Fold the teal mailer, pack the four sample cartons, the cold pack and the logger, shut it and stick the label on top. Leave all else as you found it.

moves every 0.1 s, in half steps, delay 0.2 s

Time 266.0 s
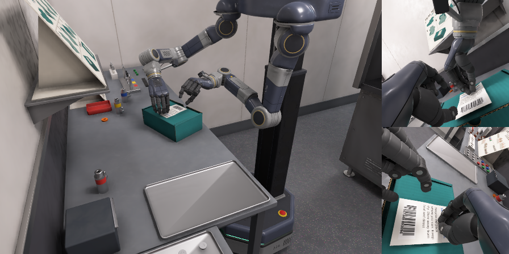C530 R469622497506600496531494405000t514543622i521552624m504553623r488557622l473559609e480590593 L494611502441566453549575544027t515482624i515424625m507456574r490460566l479461560e585626477

R528512524t502500500i500501500m500502501 L537474416500512496500t500504500i500497500
R528512529t502497501m500502501 L531480411501510498500t500510500i500490500
R526510525t502495502 L528482407501508498500t500503500i500497500
Rt502497501 L527482404501506498500t500511500i500489500
R506510505t501499501 L526482406501506498500t500504500i500496500e560464517
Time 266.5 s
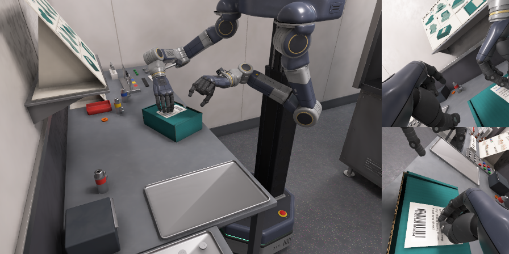C530 R475622501506600496531494405000t514544622i521554624m504554624r488557622l473559609e484593598 L505604479439569462559572537045t515495624i515412625m507457574r490460566l479461560e621618481

L524482412501508498500t500511500i500489500e543470511
L520484423500508500500t500511499i500489498e527480504
L514488456
Rt501498501 L506496487502500501500
Rt501497501
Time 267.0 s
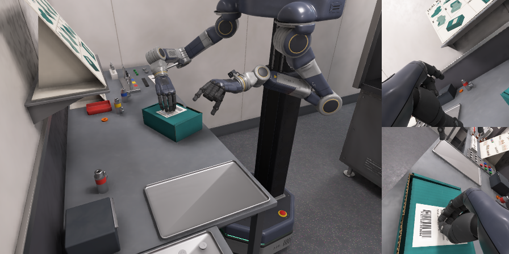C530 R476622502506600496531494405000t514544622i521554624m504554624r488557622l473559609e484593598 L511599456438571466563571533068t515509624i515397624m507457574r490460566l479461560e632611484

Ri500500501 L500500500
Rt501496501m500502501 Lt500501500
hold
Rt501496501i500501500
Ri500502500
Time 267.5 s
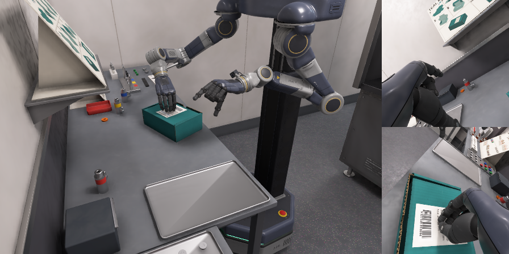C530 R476622502506600496531494405000t514542622i521553625m504554624r488557622l473559609e484593598 L511599455438571467562571533072t515512623i515394624m507457574r490460566l479461560e632612484

Rt501496501 L501500503
Rt501497501
Rt502499501i500499500m500501501
Rt502502500m500500501
Ri500498500
Rt502501500i500499500
Rt501499500m500501501
Ri500501500 L501500503
Rt501498501
Rt501497501 L502500501
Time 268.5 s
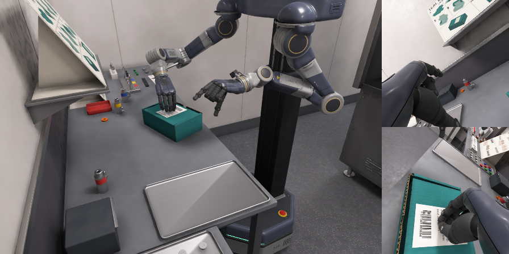C530 R476622502506600496531494405000t514542622i521553625m504554624r488557622l473559609e484593598 L511599455438571467562571534072t515512623i515394624m507457574r490460566l479461560e632612484

Rt501498501
hold
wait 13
R513510515e507502514
R524512524e515506525
R528512529
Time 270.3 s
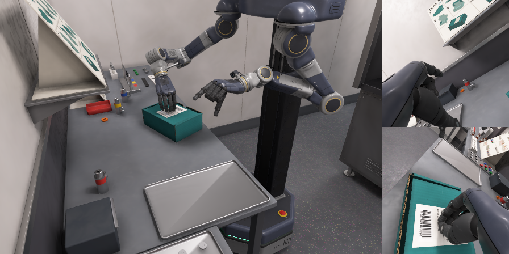C530 R477622503506600496531494405000t514543622i521554625m504554624r488557622l473559609e484593599 L511599455438571467562571534072t515512623i515394624m507457574r490460566l479461560e632612484

R530512530503500499500
R528512531
R524508529
R510482527503502499500t502496501i500501500m500502501
R490452526500504500500t501493502i500504501m500505502r500503500l500503500
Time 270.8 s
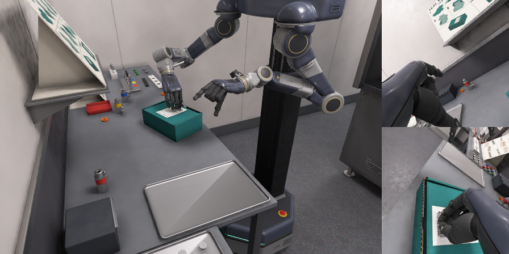C530 R483623510506600496531494405000t514543622i520554625m504554624r488557622l473559609e490596606 L511599456438571467562571534072t515512623i515394624m507457574r490460566l479461560e632611484

R466444535496506500500t500486502i500512501m500512501r500509500l499511500
R449456547496510500500t500493501i500506500m500505500r500504500l500504500e504480533
R439468555493512501500t500488500i500511500m500510500r500509500l500509500e512484536
R434474560493512501500t500498500i500502500m500501500r500502500l500501500e517492534
R432476561493514501500t500490500i500510500m500510500r500510500l500510500e518492528
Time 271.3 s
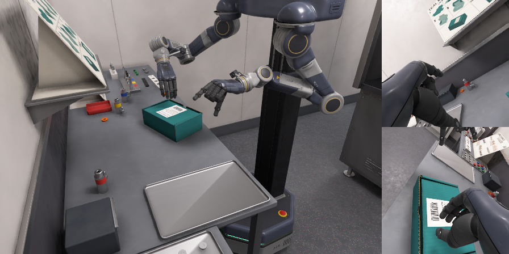C530 R473611520505600491524491403018t515530625i521563625m504564625r488564622l472566609e491592613 L511599456438571467562571534072t515512623i515394624m507457574r490460566l479461560e632612484

R433474559493514501500t500497500i500502500m500503500r500503500l500503500e515492525
R434476560493512501500t500489500i500510500m500511500r500511500l500510500e510490520
R434476560493512501500t500498500i500502500m500502500r500502500l500502500e507488519
R434476560493514501500t500490500i500510500m500509500r500510500l500509500e503486517
R439478555493512501500t500485500i500515500m500514500r500514500l501512500e500486513
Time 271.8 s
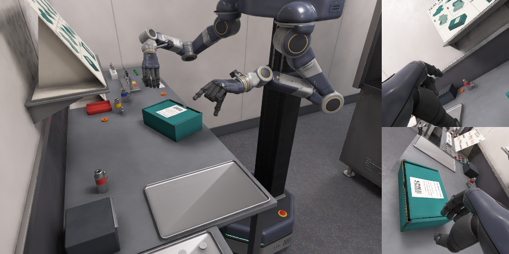C530 R453604537503599483511483402040t515520625i521574626m504575625r488575622l472577610e495589620 L511599456438571467562571533072t515512623i515394624m507457574r490460566l479461560e632611484

R462484533495508502500t500477500i500523500m500523500r500517501l500518497
Rt500475499i500521500m500526500r500525500l500517495
Rt500481498i500514499r500519499l499515493
Ri500508498r500513499
Ri500505498
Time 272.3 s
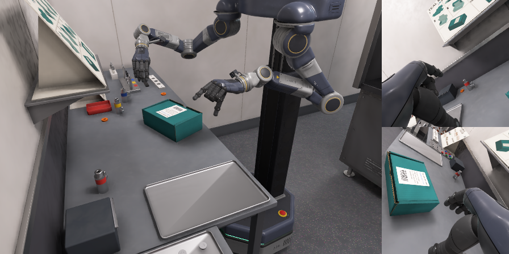C530 R444601545501598479505479402096t515491624i521601626m504603626r488602623l473598606e495587622 L511599456438571467562571533072t515512623i515394624m507457574r490460566l479461560e632611484

Rm500501500
R503500499
R504500497
hold
hold
hold
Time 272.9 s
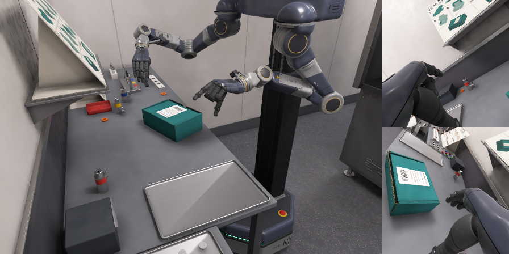C530 R444601544501598480505479402096t515488623i521605624m504606626r487607622l472603603e495588622 L511599456438571467562571533072t515512623i515394624m507457574r490460566l479461560e632611484

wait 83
R508502482505486504500t500505502i500493502m500495500r500495500l500496502
R513504467508474506500t500509502i500490502m500491500r500491500l500493504
R516506461510470507500t500512501m500489499r500489500l500491504
R516506461512470508500t500512500i500491500m500489500r500489500l500493503
R516506461511470510500i500489500m500488500r500489500l500491502
